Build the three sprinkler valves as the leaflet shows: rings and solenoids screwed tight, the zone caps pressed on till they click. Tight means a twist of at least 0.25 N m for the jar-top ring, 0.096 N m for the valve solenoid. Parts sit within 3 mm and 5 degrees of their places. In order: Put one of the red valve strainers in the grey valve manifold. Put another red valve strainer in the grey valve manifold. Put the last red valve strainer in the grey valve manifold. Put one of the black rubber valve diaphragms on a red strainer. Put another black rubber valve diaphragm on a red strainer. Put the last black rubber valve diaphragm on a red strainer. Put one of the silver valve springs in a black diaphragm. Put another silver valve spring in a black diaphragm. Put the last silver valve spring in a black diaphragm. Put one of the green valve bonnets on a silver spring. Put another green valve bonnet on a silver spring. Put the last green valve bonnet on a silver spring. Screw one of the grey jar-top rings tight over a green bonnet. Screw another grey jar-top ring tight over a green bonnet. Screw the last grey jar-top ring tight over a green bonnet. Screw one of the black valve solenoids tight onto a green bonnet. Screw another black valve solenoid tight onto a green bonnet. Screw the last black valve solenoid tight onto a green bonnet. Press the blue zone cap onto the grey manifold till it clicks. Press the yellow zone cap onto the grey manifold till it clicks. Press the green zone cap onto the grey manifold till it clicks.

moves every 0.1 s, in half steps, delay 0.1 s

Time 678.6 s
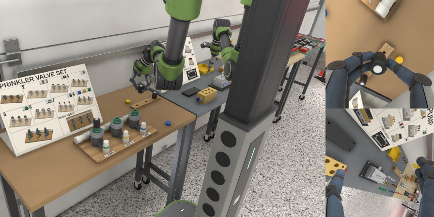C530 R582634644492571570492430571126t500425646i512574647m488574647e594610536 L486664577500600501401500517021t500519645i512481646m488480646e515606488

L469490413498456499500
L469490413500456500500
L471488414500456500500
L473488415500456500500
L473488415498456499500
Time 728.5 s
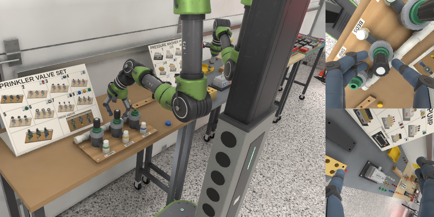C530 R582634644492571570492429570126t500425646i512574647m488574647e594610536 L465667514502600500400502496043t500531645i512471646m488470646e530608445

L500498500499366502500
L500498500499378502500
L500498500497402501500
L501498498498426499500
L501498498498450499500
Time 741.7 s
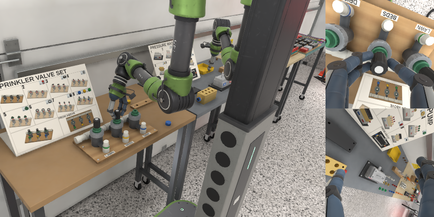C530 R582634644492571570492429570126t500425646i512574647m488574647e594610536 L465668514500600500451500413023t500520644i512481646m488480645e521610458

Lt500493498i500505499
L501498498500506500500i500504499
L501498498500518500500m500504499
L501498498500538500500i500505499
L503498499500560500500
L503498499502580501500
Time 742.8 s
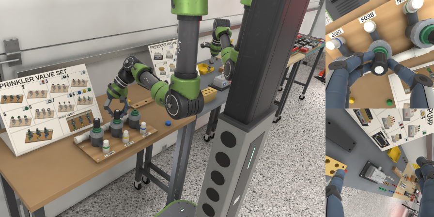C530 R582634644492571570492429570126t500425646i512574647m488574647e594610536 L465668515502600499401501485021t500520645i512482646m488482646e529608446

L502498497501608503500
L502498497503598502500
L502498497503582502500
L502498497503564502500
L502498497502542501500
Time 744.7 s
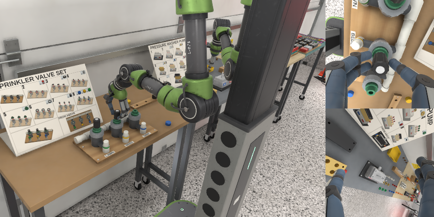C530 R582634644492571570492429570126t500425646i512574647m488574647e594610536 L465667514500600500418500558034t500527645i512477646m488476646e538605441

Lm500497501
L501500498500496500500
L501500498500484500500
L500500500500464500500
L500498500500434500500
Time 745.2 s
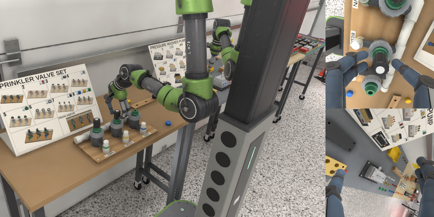C530 R582634644492571570492429570126t500425646i512574647m488574647e594610536 L465667514500600500417500555043t500531645i512471646m488471647e538605441

L500498500500408500500
L500498500500384500500
L500500500499370502500
L499500502499362502500
L497498501499362502500
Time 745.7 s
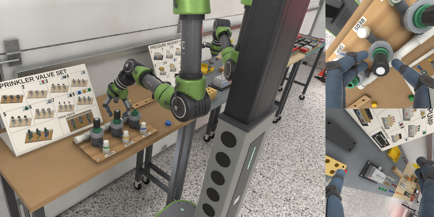C530 R582634644492571570492429570126t500425646i512574647m488574647e594610536 L465668514501600500400501495043t500531645i512471646m488471647e531607444

L497498501499372502500
L498496499497388501500
L501498498498414499500
L501498498498438499500
L501500498498464499500
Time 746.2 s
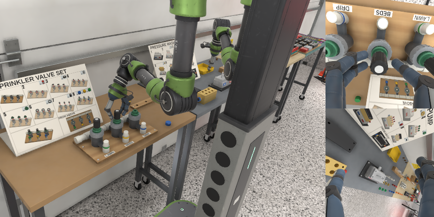C530 R582634644492571570492430571126t500425646i512574647m488574647e594610536 L465668515500600501438500422043t500531645i512471646m488471647e523610455

L501498498498482499500
hold
hold
hold
L504500498t500496500i500503500m500504500
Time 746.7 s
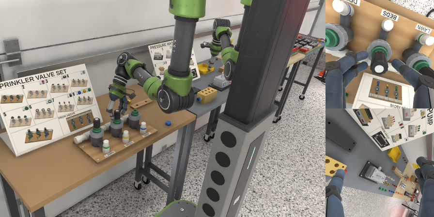C530 R582634644492571570492429570126t500425646i512574647m488574647e594610536 L465667515500600500451500413043t500531645i512471646m488471647e521610458

Lt500489500i500511500m500512500
Lt500489501m500512500
L502500497502502501500t500489501i500511501m500511500
L502498497500512500500t500498499i500501500m500502499
L502500497500526500500t500494497i500502499m500504498
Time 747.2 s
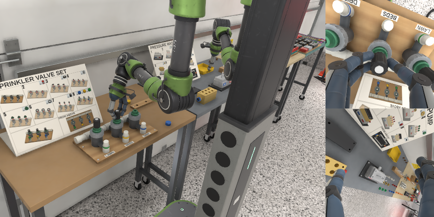C530 R582634644492571570492429570126t500425646i512574647m488574647e594610536 L465667514500600500450500414023t500521646i512481647m488481647e522610457

L502500497500546500500t500490495i500505497m500508496
L502500497500562500500
L502498497500576500500t500489496i500507498m500510497
L504498498500584500500
L504498498502584501500
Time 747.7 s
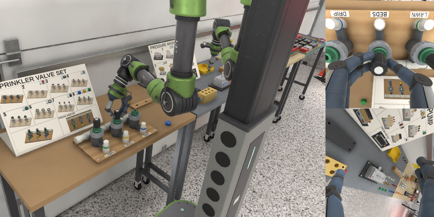C530 R582634644492571570492429570126t500425646i512574647m488574647e594610536 L465668514501600500419500442021t500520645i512482646m488482646e525609452

L502498497502578501500
L502498497502566501500
L502498497500552500500
L503498495500534500500
hold
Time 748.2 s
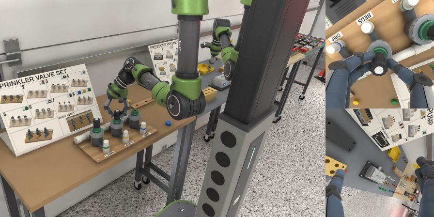C530 R582634644492571570492429570126t500425646i512574647m488574647e594610536 L465668514501600500402501480020t500520645i512483646m488482646e529608446

hold
hold
hold
L504498498500512500500
L504498498500524500500
L504498498500540500500
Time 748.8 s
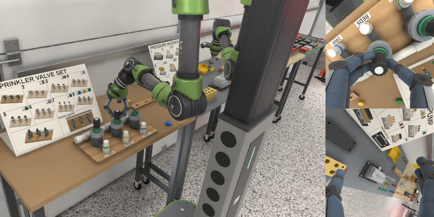C530 R582634644492571570492430571126t500425646i512574647m488574647e594610536 L465668514501600500401501486020t500520645i512483646m488482646e530608445

L504496498502552501500
L504496498502552501500
L503498499502544501500
L503498499502530501500i500503499
hold
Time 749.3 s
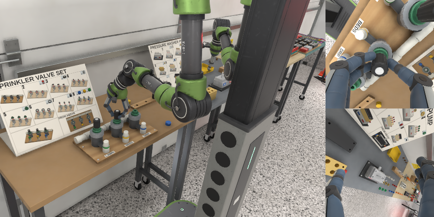C530 R582634644492571570492429570126t500425646i512574647m488574647e594610536 L465668514501600500401501516020t500520645i512485645m488482646e533607442

hold
hold
L503498499500502500500
hold
hold
L504498498500506500500
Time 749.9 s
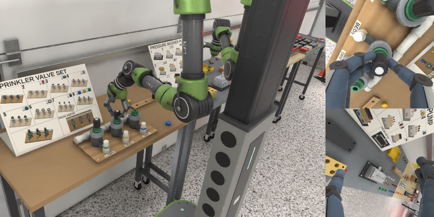C530 R582634644492571570492429570126t500425646i512574647m488574647e594610536 L465668514500600500403500522020t500520645i512484645m488482646e534606442

L504498498500514500500
L504498498500524500500
L505498499500530500500
L505498499500530500500
L504498498500524500500
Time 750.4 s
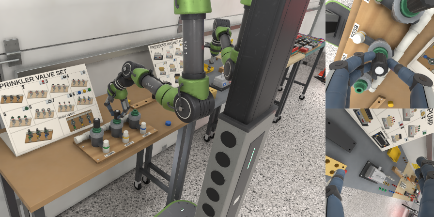C530 R582634644492571570492429570126t500425646i512574647m488574647e594610536 L465668514500600500406501534020t500520645i512484646m488482646e535606441

L504498498500516500500
hold
hold
hold
hold
Lt500494499i500502500m500504499
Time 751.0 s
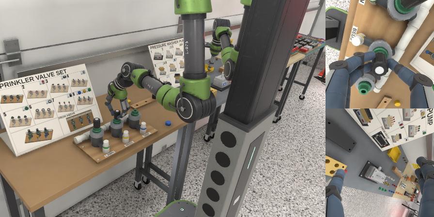C530 R582634644492571570492429570126t500425646i512574647m488574647e594610536 L465668514500600500409500542020t500521645i512484646m488483646e536606441

Lt500501500i500501500m500501500
Lt500501500i500498500m500499500
Lt500502500i500497500m500497500
Lt500503500i500495500m500496500
Lt500507499i500490500m500490500
Lt500517499i500483500m500483500
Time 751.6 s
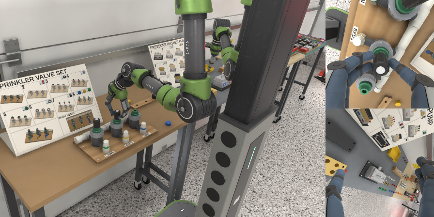C530 R582634644492571570492429570126t500425646i512574647m488574647e594610536 L465668514500600500409501542029t500525645i512480646m488479646e536606441

Lt500512500i500485501
hold
hold
Li500498500
hold
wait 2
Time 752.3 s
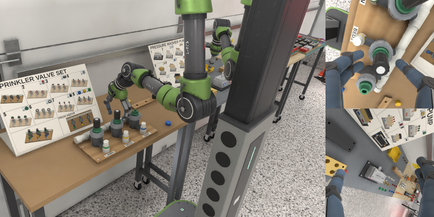C530 R582634644492571570492429570126t500425646i512574647m488574647e594610536 L465668514500600500409501542058t500538645i512463647m488463646e536606441

L501486498t500499500i500501500m500501500
L501470498t500495500i500504500m500504500
L501450498t500499500i500501500m500501500
L503440502t500494499i500505499m500505499
L512442523500504500500t500499500i500501500m500501500
L524454551500508500500t500495500i500504500m500504500
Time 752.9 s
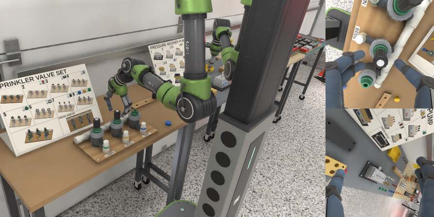C530 R582634644492571570492429570126t500425646i512574647m488574647e594610536 L465661514500600500409500542052t500535645i512466647m488466646e536606441

L533474579500510500500t500501501i500500501m500500501
L541490597500512500500
L548502606500512500500i500499500
L548504609502512501500t500501500
L548506609502512501500
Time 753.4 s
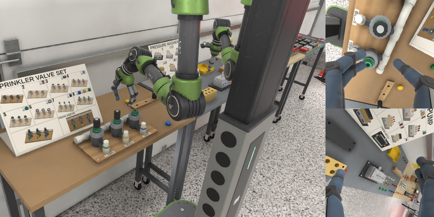C530 R582634644492571570492429570126t500425646i512574647m488574647e594610536 L472656529500600499412500548050t500534646i512467647m488467647e527608445

L549508607503512499500
L549510607501514498500
L548512606501514498500
L548514606500514500500
L546518605502516501500
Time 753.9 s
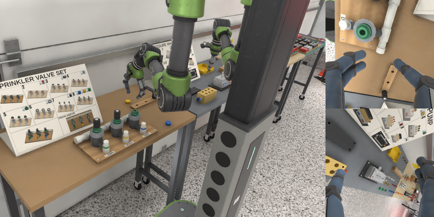C530 R582634644492571570492429570126t500425646i512574647m488574647e594610536 L482658554500600500418500557050t500534646i512467647m488467647e518610463

L546522605503516499500
L546524605503516499500
L547522603501516498500
L547520603501516498500
L545520602501518498500
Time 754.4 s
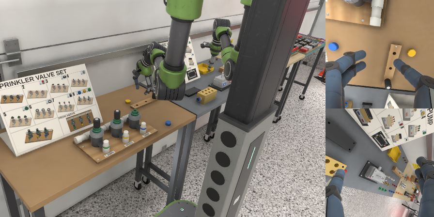C530 R582634644492571570492429571126t500425646i512574647m488574647e594610536 L491663574499600500424500565050t500534646i512467647m488467647e516609477

L544522604502518501500
L545522602502518501500
L544522599502516501500
L540526590503514499500
L535532580503514499500
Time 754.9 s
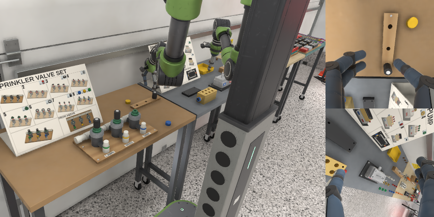C530 R582634644492571570492430571126t500425646i512574647m488574647e594610536 L500668596499600500432500574050t500534646i512467647m488467647e517603497

L528538564503512499500
L523542552501512498500
L517542539501510498500
L514538531
L512530523502506501500
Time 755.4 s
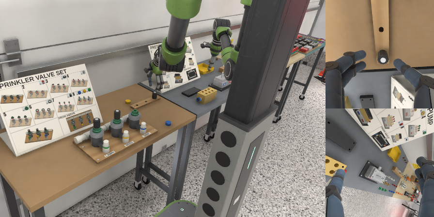C530 R582634644492571570492430571126t500425646i512574647m488574647e594610536 L505676610500600500439500579050t500534646i512467647m488467647e518595513

L509522517
L506512510
hold
hold
hold
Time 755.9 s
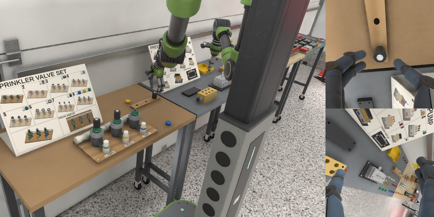C530 R582634644492571570492430571126t500425646i512574647m488574647e594610536 L507680614499600500441499581050t500534646i512467647m488467647e518590520

hold
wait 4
L499498495
hold
hold
hold
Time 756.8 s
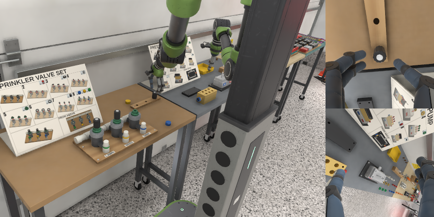C530 R582634644492571570492430571126t500425646i512574647m488574647e594610536 L507680613499600500441499581050t500534646i512467647m488467647e518590519

hold
R499502497 L501502498
R499516497e500518500 L501516498e498516503
R500534496e500536500 L501534498e499534502
R500548496e499552502 L499548497e498552499
R499548497e501554503 L499548497e498554499
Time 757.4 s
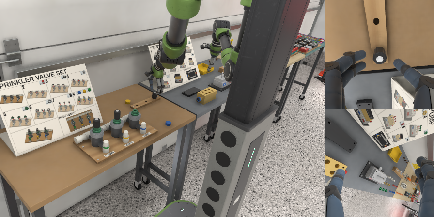C530 R582638644492571570492430571126t500425646i512574647m488574647e594614536 L507684613499600500441499581050t500534646i512467647m488467647e518594520

R499538497e501544503 L499538497e498544499
hold
hold
hold
R502500497
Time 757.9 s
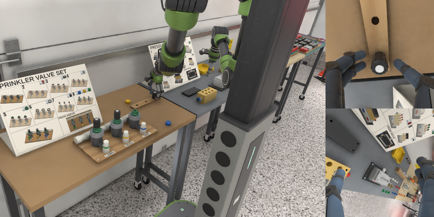C530 R582644644492571570492429570126t500425646i512574647m488574647e594619536 L507690614499600500441499581050t500534646i512467647m488467647e518600519

hold
hold
L500500500t500498500i500502500m500502500
L499502502t500490500i500510500m500511500
Lt500488500i500512500m500512500
Lt500487500i500512500m500513500
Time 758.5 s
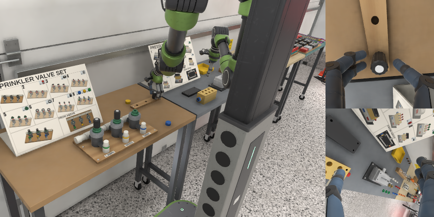C530 R582644644492571570492430571126t500425646i512574647m488574647e594619536 L507690614499600500441499581045t500531646i512470647m488470647e518600520

L499498497t500497499i500502499m500503499
Lt500494498i500505498m500505498
Lt500492497i500507498m500507498
Lt500495499i500505500m500505499
Li500503500
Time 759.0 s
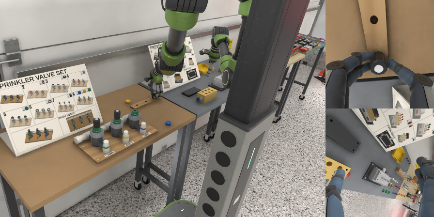C530 R582644644492571570492430571126t500425646i512574647m488574647e594619536 L507691614499600500441499581022t500520645i512480646m488481646e518599521

Li500503499
R499494497 L499494497t500495499i500504499m500505499e499494502
R499480497e499482502 L499480497e499480502
R499462497e499464502 L499462497t500494498e499464502
R499448497e499452502 L501448498i500505499e499450502
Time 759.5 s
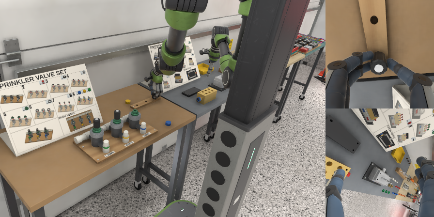C530 R582643644492571570492430571126t500425646i512574647m488574647e594619536 L507690614499600500441499581022t500520645i512481646m488481646e518599520

R500448496e500446500 L502446497m500506498e498444503
R500458496e500456500 L502456497t500494498i500506498e498454503
Lt500493498i500507498m500507498e498470503
R501488498
L499496497i500506498
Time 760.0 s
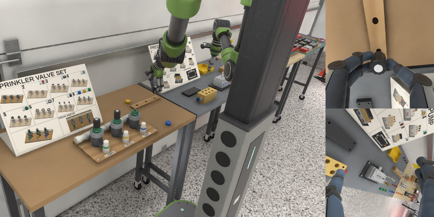C530 R582635644492571570492429570126t500425646i512574647m488574647e594610536 L507681614499600500441499581021t500519645i512481646m488481646e518590521

hold
hold
hold
R500498496 L498490487501496498500
L496482479501490498500
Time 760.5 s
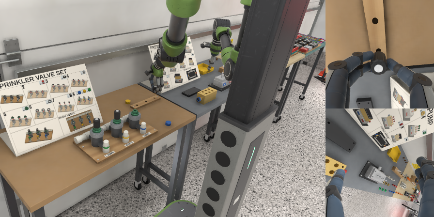C530 R582634644492571570492430571126t500425646i512574647m488574647e594610536 L507681614499600500441499581021t500519645i512481646m488481646e518589521

L491470467500482500500
L487460458500474500500
L485452445500466500500
L484446435500462500500
L484446428500458500500
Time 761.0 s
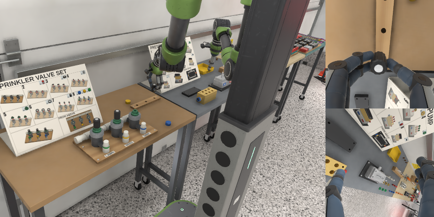C530 R582634644492571570492430571126t500425646i512574647m488574647e594610536 L504674607500600501429499570021t500519645i512481646m488481646e518596511

L481450425498456499500
L480464422498456499500
L479476421498456499500
L477484420500456500500
L477486420500454500500
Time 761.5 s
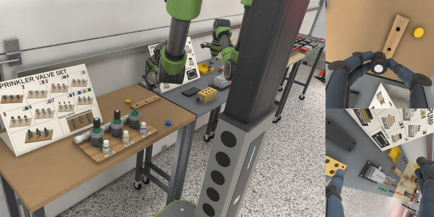C530 R582634644492571570492430571126t500425646i512574647m488574647e594610536 L501666592500600501411500546021t500519645i512481646m488481646e518603498

L478486418499454502500
L476486417497456501500
L479486416497456501500
L479484416498456499500
L479484416500456500500
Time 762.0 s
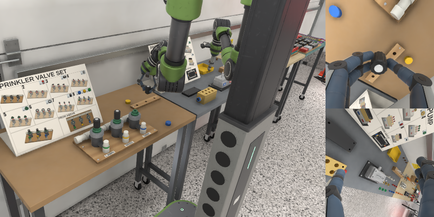C530 R582634644492571570492430571126t500425646i512574647m488574647e594610536 L496663575500600501401500515021t500519645i512481646m488481646e518606487

L477484415500456500500
L477486415500456500500
L476488417498456499500
L476490417497456501500
L476494417497456501500
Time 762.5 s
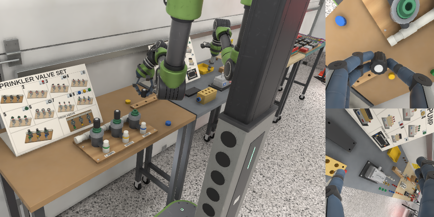C530 R582634644492571570492429571126t500425646i512574647m488574647e594610536 L491661557500600501402500481021t500519645i512481646m488481646e517609474

L478498418497458501500
L479502421498460499500
L479502428498462499500
L481502436498466499500
L484502447498472499500
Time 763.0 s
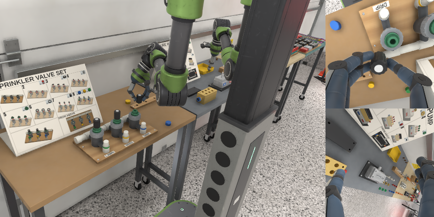C530 R582634644492571570492429570126t500425646i512574647m488574647e594610536 L486661543500600500410500456021t500519645i512481646m488481646e518610467

L486502455498478499500
L489502464498482499500
L491502472497486501500
hold
L499500490
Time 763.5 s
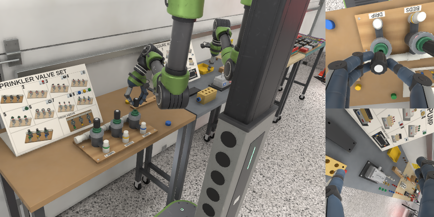C530 R582634644492571570492429570126t500425646i512574647m488574647e594610536 L484661535501600499417500444021t500519645i512481646m488481646e519610462

L500498496500498500500
hold
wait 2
L499504497500496500500
L498510496500492500500
L498514496500490500500
